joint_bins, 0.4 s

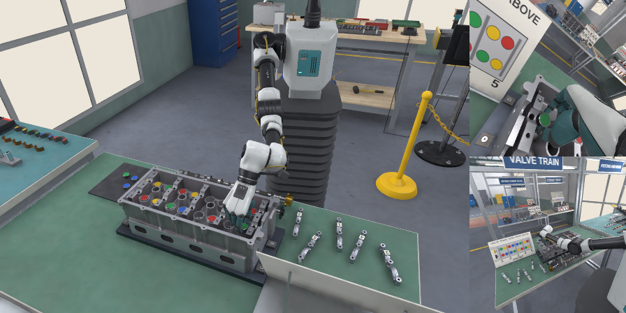R joints 57 -8 39 -22 -62 30, 718 -179 131, 0 0 -100, 94 -34 0, 16, tips 15 24 124, 15 64 125, 6 45 63, -10 42 56, -22 42 51. Torso joints 365. Base. Camera 1386 -73 853, -81 -15 -57, -17 99 -3

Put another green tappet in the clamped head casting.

129 128 137 129 119 124 71 128 123 128 128 137 128 128 126 135 128 126 133 128 127 131 128 128 128 128
